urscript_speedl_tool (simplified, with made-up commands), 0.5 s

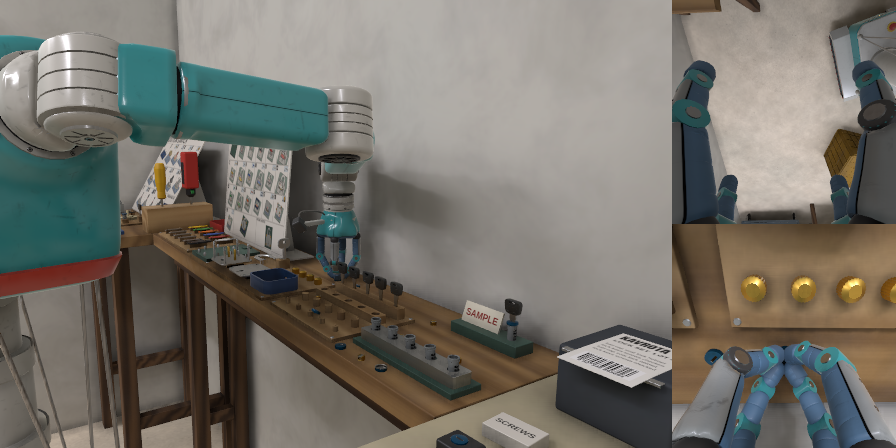R 4 284 1051, 0 100 3, 21 -3 98, 4, tips 0 -9 123, 9 0 123, 0 9 123, -9 0 123. L -713 58 1272, 0 100 0, 96 0 -26, 126, tips 0 73 123, 73 0 123, 0 -73 123, -73 0 123. Base. Camera 294, 0 18 98, 100 0 0

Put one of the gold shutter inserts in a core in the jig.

right: speedl(in_tool([-0.042, -0.044, -0.001, 0.00, 0.00, 0.00]), a=5)
right: rq_move(249)
right: set_thumb([0.000, 0.000, 0.000])
right: set_index([0.000, 0.000, 0.000])
right: set_middle([0.000, 0.000, 0.000])
right: set_ring([0.000, 0.000, 0.000])
left: speedl(in_tool([0.000, 0.000, 0.000, 0.00, 0.00, 0.00]), a=5)
left: rq_move(0)
left: set_thumb([0.000, 0.000, 0.000])
left: set_index([0.000, 0.000, 0.000])
left: set_middle([0.000, 0.000, 0.000])
left: set_ring([0.000, 0.000, 0.000])
set_base([0.000, 0.000, 0.000])
